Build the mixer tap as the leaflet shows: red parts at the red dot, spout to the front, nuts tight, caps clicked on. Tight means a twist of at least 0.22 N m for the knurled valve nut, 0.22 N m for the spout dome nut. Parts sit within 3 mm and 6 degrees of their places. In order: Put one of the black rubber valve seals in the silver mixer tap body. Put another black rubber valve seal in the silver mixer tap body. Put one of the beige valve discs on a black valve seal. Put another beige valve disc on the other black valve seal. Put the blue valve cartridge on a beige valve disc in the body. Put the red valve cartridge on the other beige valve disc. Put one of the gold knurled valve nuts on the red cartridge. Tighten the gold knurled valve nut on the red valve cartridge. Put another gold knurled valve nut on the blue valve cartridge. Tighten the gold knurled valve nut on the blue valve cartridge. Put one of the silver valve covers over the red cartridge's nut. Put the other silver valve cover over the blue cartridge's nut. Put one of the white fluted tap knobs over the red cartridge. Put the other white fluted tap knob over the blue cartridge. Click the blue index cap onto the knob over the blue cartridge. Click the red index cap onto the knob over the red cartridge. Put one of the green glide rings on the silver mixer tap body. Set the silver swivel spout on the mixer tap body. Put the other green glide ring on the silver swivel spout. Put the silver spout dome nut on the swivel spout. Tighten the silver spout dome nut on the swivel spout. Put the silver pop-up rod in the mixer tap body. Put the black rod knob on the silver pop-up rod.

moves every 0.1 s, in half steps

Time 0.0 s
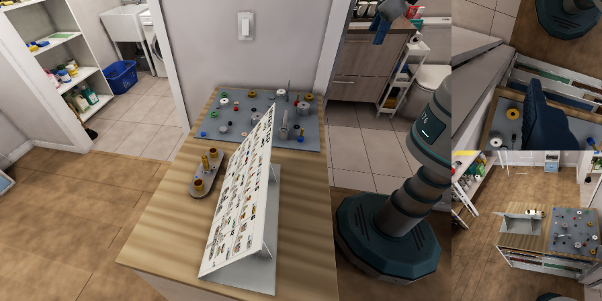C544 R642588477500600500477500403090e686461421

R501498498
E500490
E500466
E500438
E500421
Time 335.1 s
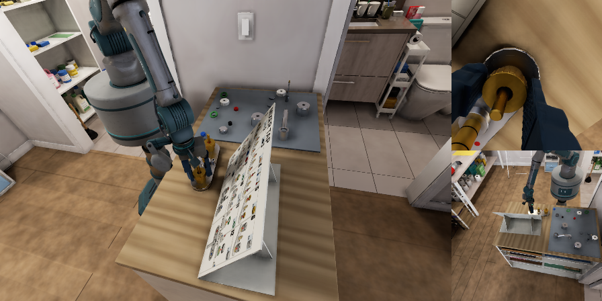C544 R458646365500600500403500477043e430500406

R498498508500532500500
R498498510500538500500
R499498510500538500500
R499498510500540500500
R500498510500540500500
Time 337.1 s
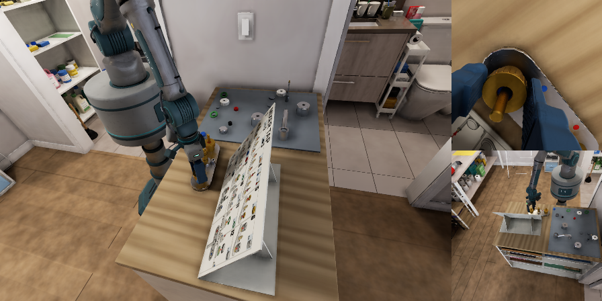C544 R461646372500600500461500592043e433498409

R508498506500538500500
R509498505501538498500
R509498505501538498500
R509498504500538500500
R510498504500538500500
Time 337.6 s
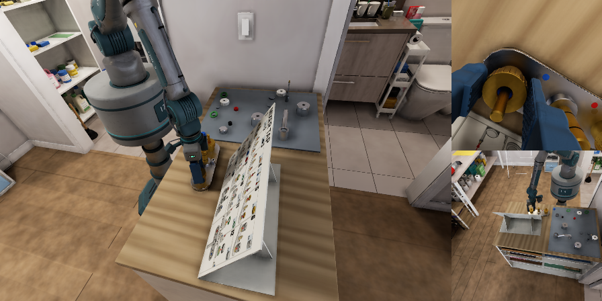C544 R463646372499600500492500600043e434499410

R510498503500536498500
R510498502500536498500
R510498501500538498500
R510498501500538500500
R510498500500538500500
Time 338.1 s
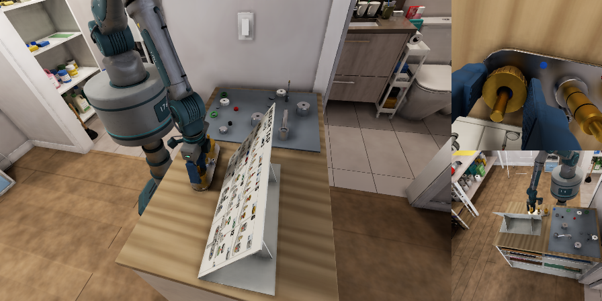C544 R465646372499600500526500597043e435499410

R510498499499538498500
R510498499499538498500
R510498498499536498500
R508498498499536498500
R508496498501538497500
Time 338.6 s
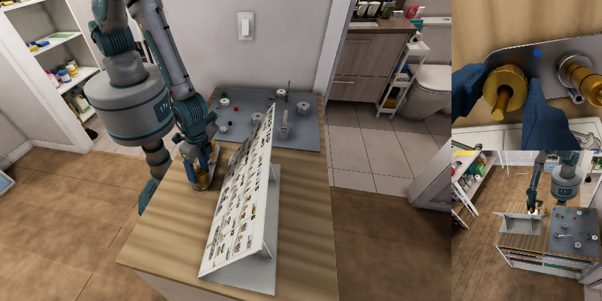C544 R467646371500600500560500580043e436500410

R506496498502538499500
R506498498500538500500
R504498499499538499500
R506498500499538499506
R506498499500540500505
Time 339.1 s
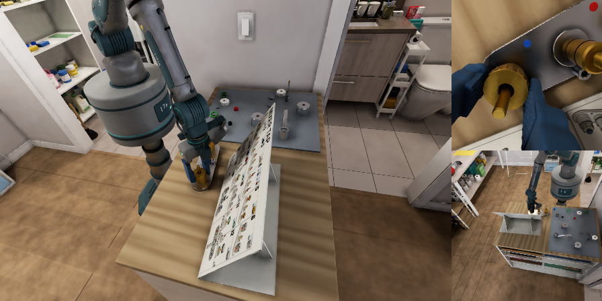C544 R468646370500600500581500558043e436501410

R506498499500540500500
R504498500500538500500
R504496500501538498500
R504496500501538498500
R503498499500540500500
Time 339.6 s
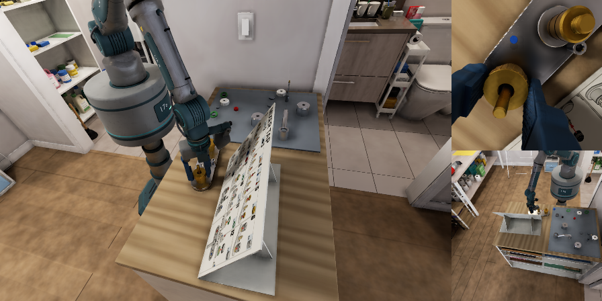C544 R469646368500600500597500523043e436501409

R502498499500540500500
R502498498500538500500
R502498498498528500500
R502498500498518500500
R502496502500514498500
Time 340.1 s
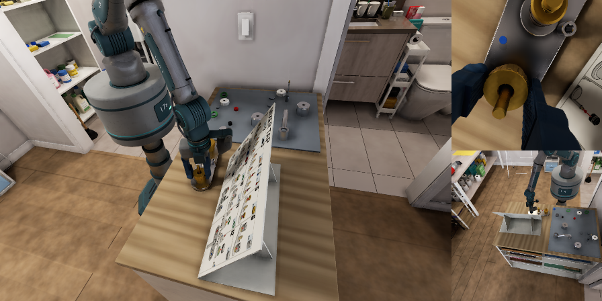C544 R469646367500600500600500499042e436502409

R502496502500514498500
R502498502500514500500
R502498502500516500500
R504496500500524498500
R504496498500532498500
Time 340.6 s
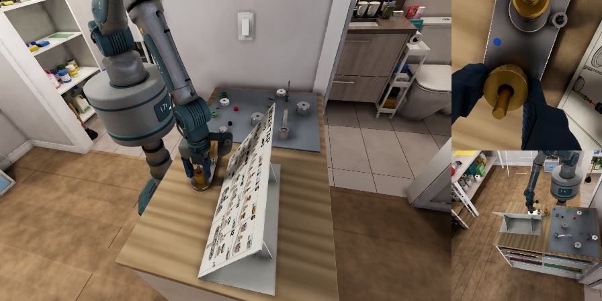C544 R469646366500600500598500482043e436502408

R502498498500528500500
R502498500500520500500
R500496500499514498500
R500496500499512498500
R500498500500514500500
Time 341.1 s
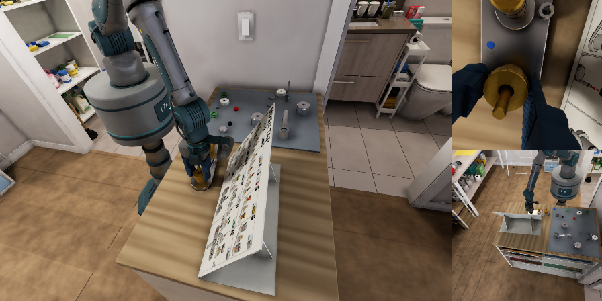C544 R469646365500600500594500466042e436503408

R500498500498516501500
R499496498497524499500
R498496496499532498500
R498498496500538500500
R497498495500538500500
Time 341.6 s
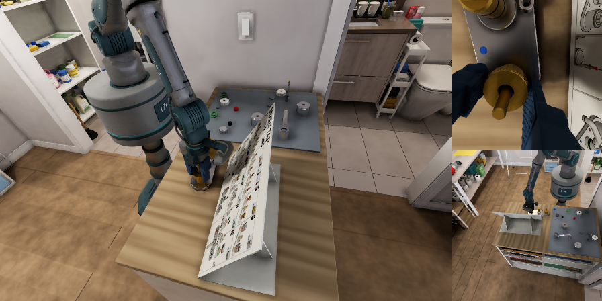C544 R468646364500600500582500443042e435503407

R497498495500538500500
R496496495499538498500
R496496495499540498500
R497496494499540499500
R497496495497538500500
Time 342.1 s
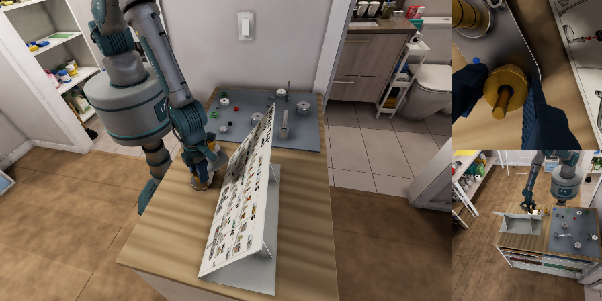C544 R467646363500600500560500420042e434503406

R496496495497538500500
R496496495498540499500
R496496495500538500500
R497496496500528500500
R499496497498520499500
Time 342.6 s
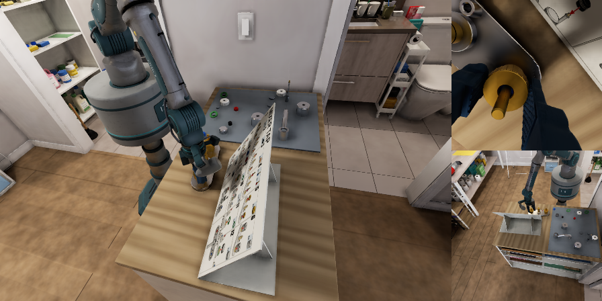C544 R466646362500600500531500405042e434503406

R501496498498514499500
R501496498498514499500
R499496498498514499500
R499496498499514498500
R500496498499512498500
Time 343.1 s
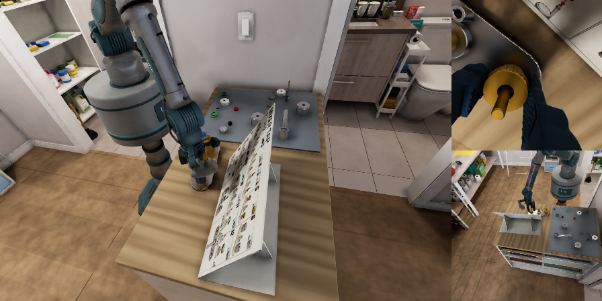C544 R465646362500600500520500402042e433503406

R500496498498512500500
R498496498498514500500
R498496498498514500500
R498496498498514500500
R498496498498514500500
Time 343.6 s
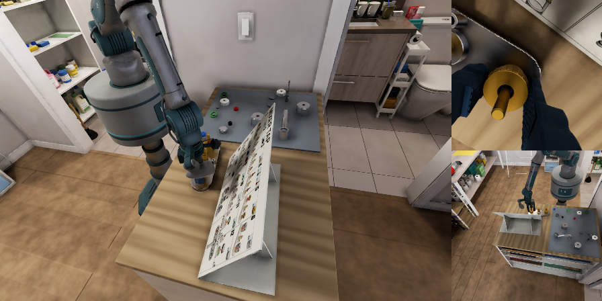C544 R465646362500600500509500400042e433503406

R496496498498524500500
R494496498498534500500
R494496498498538500500
R492496498498538500500
R492496499498538500500
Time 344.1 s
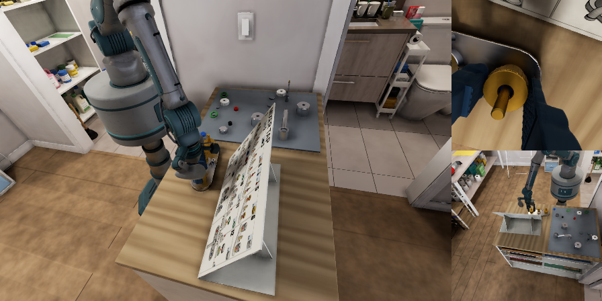C544 R463646362500600500478500402042e432503405

R494496499498538500500
R492496500500540500500
R494496500499538498500
R496496500497524499500
hold
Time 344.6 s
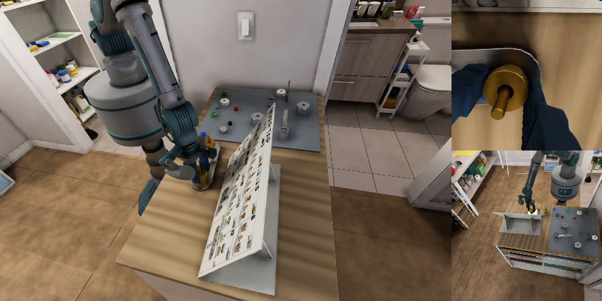C544 R462646362500600500453500412042e431502405

hold
hold
R497496495500500500514
R498496492500498500511
R501496488497484499500
R503498494498470501500
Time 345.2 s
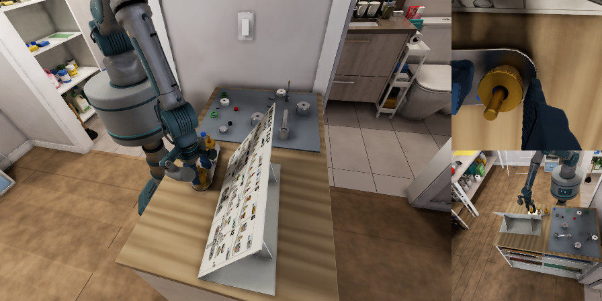C544 R462646361500600500456500410056e431502405

R506498499498464501500
R506498500500462500500
R506496500500460500500
R506496500500460500500
R509498503500462500500
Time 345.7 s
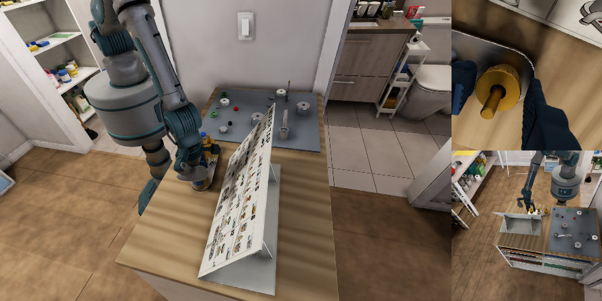C544 R464646360500600500486500401053e432503405

R508498501500462498500
R508498502500462498500
R506496504500462500500
R507496505500462500500
R507496505500462500500
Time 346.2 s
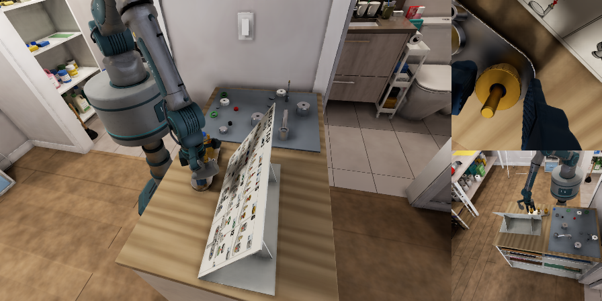C544 R466646360500600500525500403053e433504405

R507498506500462500500
R506498506500462500500
R508498506500462500500
R506496505498462499500
R505496508498462499500
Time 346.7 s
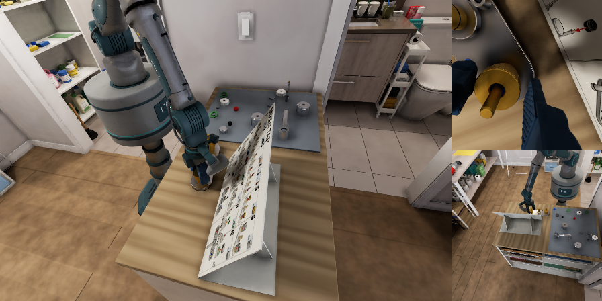C544 R468646361500600500557500418053e435504406

R504496508501462498500
R505498509501462498500
R506498508500462500500
R504498510500462500500
R503498510500462500500
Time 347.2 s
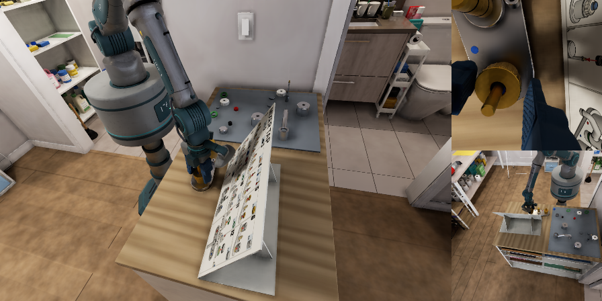C544 R470646363500600500582500443053e436504407

R502496510500462500500
R503496510500460500500
R503496510500460500500
R500498511500462500500
R500498513500462500500
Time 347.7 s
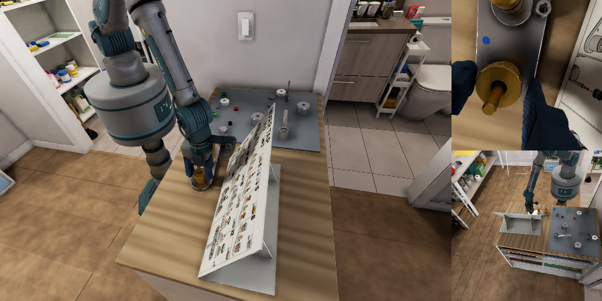C544 R471646365500600500597500476053e436503408

R501496512500462500500
R500496512500462500500
R499496510500462500500
R498498510500462500500
R498498512500462500500
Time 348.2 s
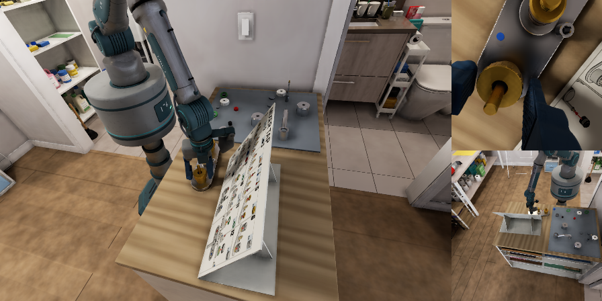C544 R471646367500600500599500511053e437503409

R497498512500462500500
R496496511500462498500
R496496509500462498500
R495496509500462500500
R495498511500462500500
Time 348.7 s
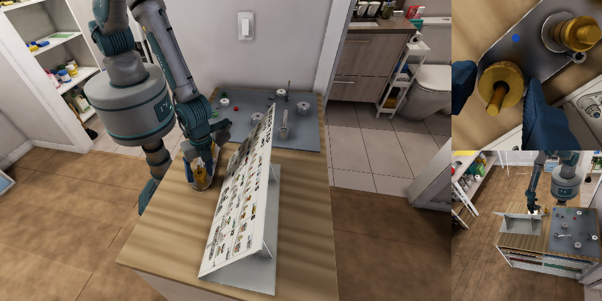C544 R470646369501600500589499545053e437501410

R495498511500462500500
R494496510500462500500
R493496510500462500500
R492498509500462500500
R490498507500462500500
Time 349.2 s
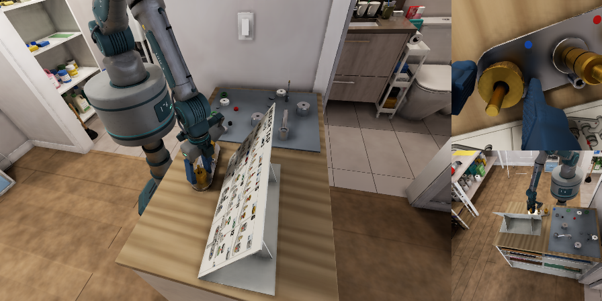C544 R469646371501600501571499570053e436501410

R490498507500462500500
R491496508500462500500
R491496508498462501500
R490496506498462501500
R489498505500462500500
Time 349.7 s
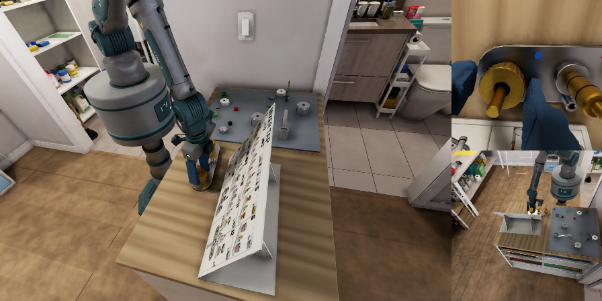C544 R467646373500600500539500592053e436499411

R491498504500462500500
R491496503500462500500
R491496504500462500500
R491498504500462500500
R490498503500462500500
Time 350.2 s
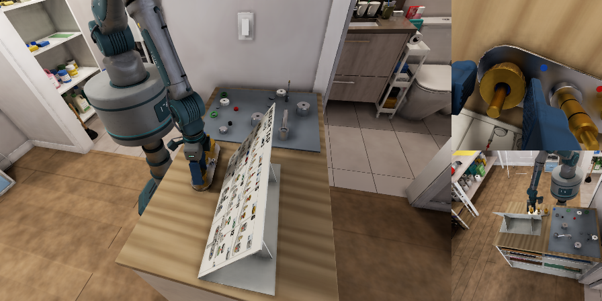C544 R465646373500600501504499600053e435499410

R488498500500462500500
R488496502500462500500
R490498501500462500500
R490498500500462500500
R490498500500462500500
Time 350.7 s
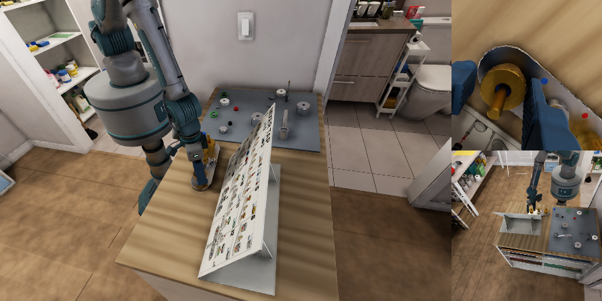C544 R462646373500600501469499595053e433499410

R490496499500462500500
R490496498500462500500
R490498497498460499500
R492498498498462499500
R492498497500462500500
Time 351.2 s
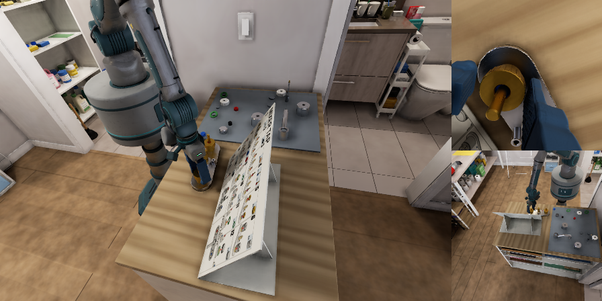C544 R460646372500600500438500578053e432498409

R492496497500462500500
R493498496500462500500
R495496494500462500500
R495498494500462500500
R494498495498462501500
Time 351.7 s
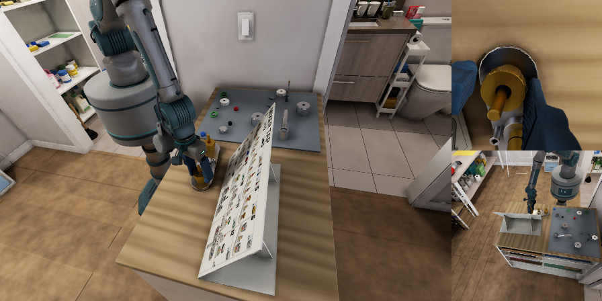C544 R459646370500600501414499552053e431499408

R492498495498462501500
R495496494500462500500
R495496493500462500500
R496496493500462500500
R496496493499462498500
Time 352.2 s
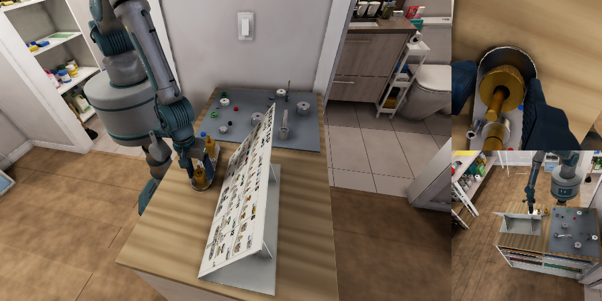C544 R458646368499600500402499519053e431499407

R499496492500462498500
R499498492500462500500
R502498494500462500500
R502498496498464500500
R502496498498478500500
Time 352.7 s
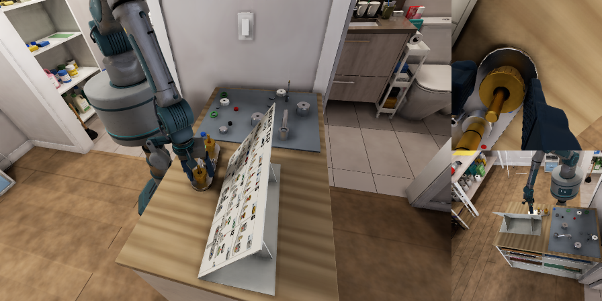C544 R458646365500600500401500484053e430500406

R504496501500492500500
hold
hold
hold
R499496504498500500482
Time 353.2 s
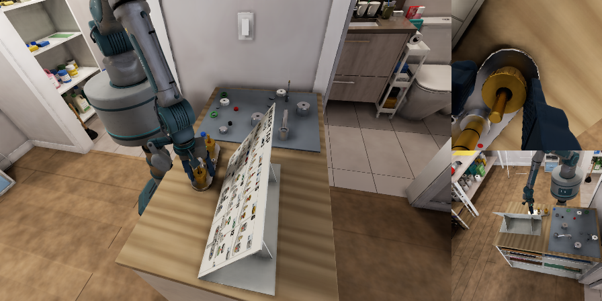C544 R459646365499600500402499481053e431500406

hold
R500498502500500500500
R500498502
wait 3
R500498502500500500490
hold
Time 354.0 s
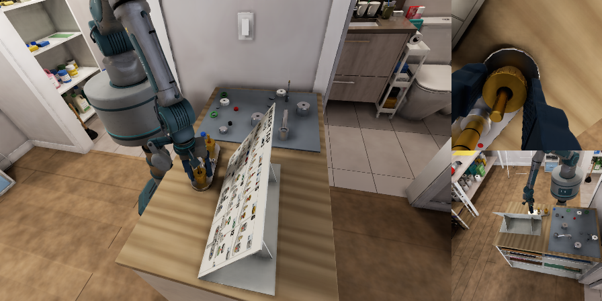C544 R459646365499600500402499480043e431500406

hold
hold
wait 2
R499498506500516500500
R496498507500532500500
R496498510500538500500
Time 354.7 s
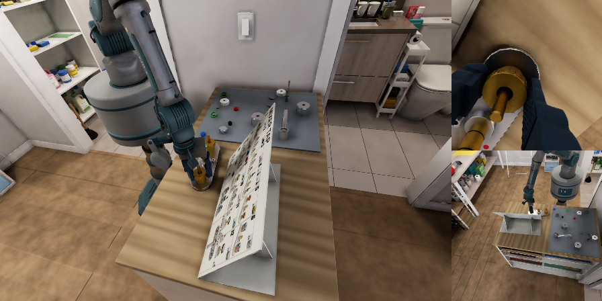C544 R459646366499600500400499491043e431500407

R497498510500538500500
R498498510500538500500
R498498510500538500500
R499498510500538500500
R500498510500538500500
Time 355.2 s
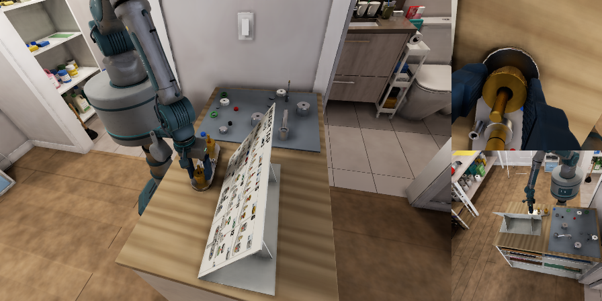C544 R459646368499600500403499526043e431499407

R501498510500538500500
R501498510500538500500
R502498510500538500500
R503498510500538500500
R503498510500536500500
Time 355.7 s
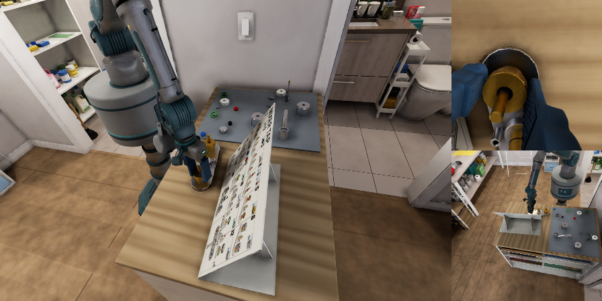C544 R459646370499600500418499558043e431499408

R504498509500536500500
R505498509500538500500
R505498509500538500500
R506498508500536500500
R507498508500536500500
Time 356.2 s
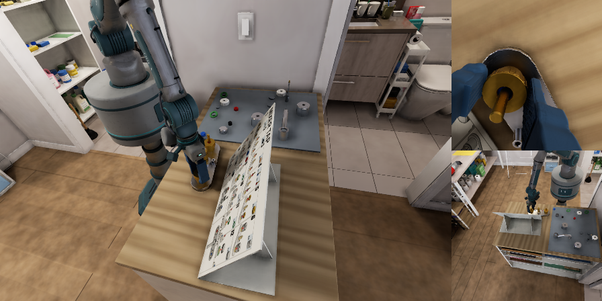C544 R460646371499600500443499582043e432499409

R507498507500536500500
R508498507501538498500
R508498506501538498500
R507498505500536500500
R507498504500536500500
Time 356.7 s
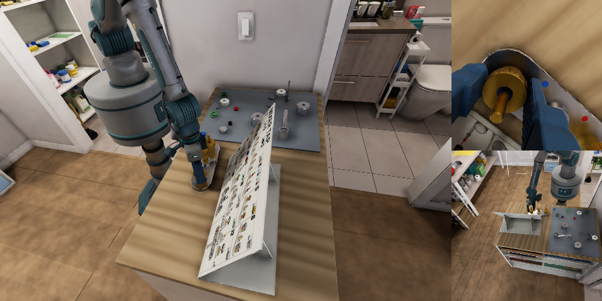C544 R462646372499600500475499597043e433499410

R507498504501536498500
R509498504500536498500
R510498503500538500500
R510498503500538500500
R510498502500536498500
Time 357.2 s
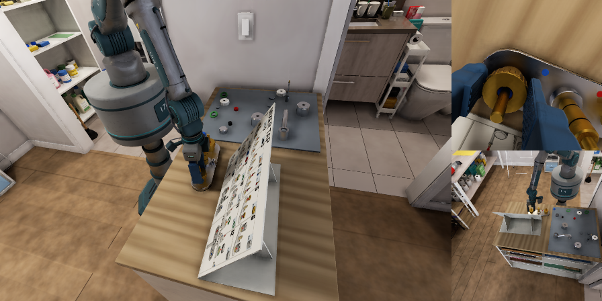C544 R464646373499600500506500600043e435499410

R510498501500536498500
R510498500500536498500
R510498500500538498500
R510498499499538498500
R510498498499536498500
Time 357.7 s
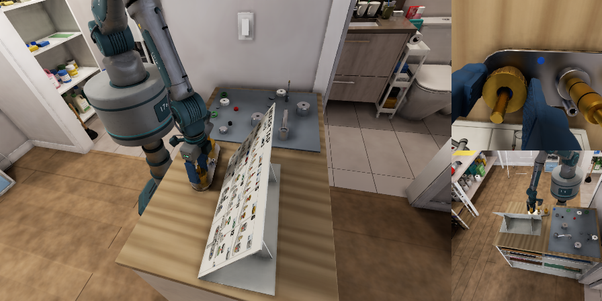C544 R466646372500600501543500590043e435500410

R510498498499536498500
R510498497500536500500
R509498496500536500500
R509498496499536498500
R509498495499538498500
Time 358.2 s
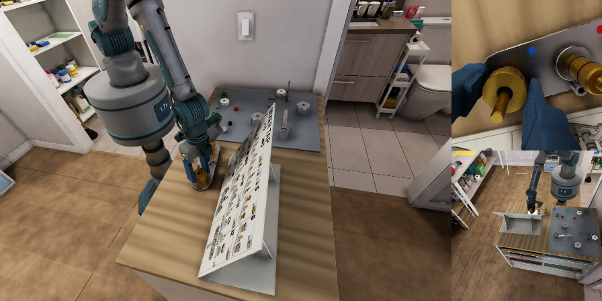C544 R468646371499600501571500571043e436501410

R508498494499538499500
R507498495498536499500
R506498495498536499500
R506498494498536499500
R506498494498536499500
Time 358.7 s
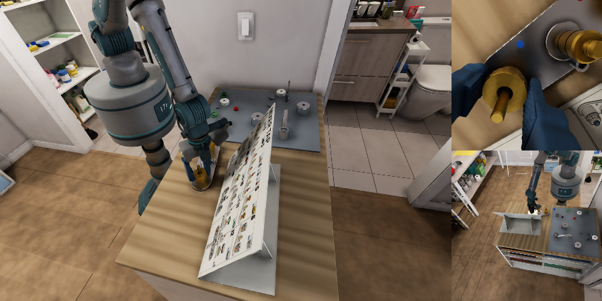C544 R469646370500600501591500542043e436501409

R505498494498538499500
R505498493498538499500
R504498493498538499500
R504498493498536500500
R503498492498536500500
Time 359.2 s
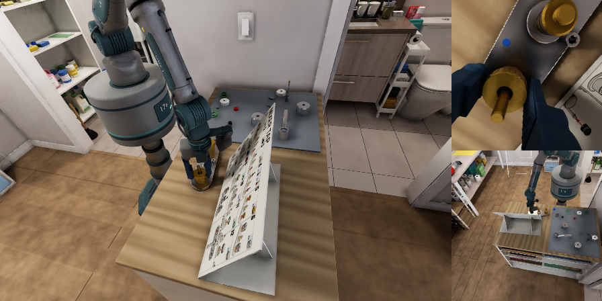C544 R470646368500600501600500508043e436502409

R503498492498538500500
R502498492498538498500
R500498492498538498500
R499498492500538498500
R498498492500536498500
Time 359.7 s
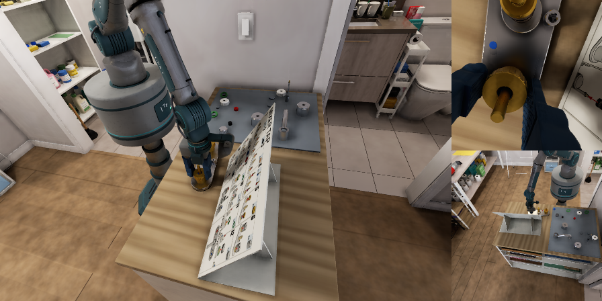C544 R470646366500600500596500474043e436503408

R498496492498536499500
R499496492497538499500
R499496492499538498500
R498496492499538498500
R498496492497538499500
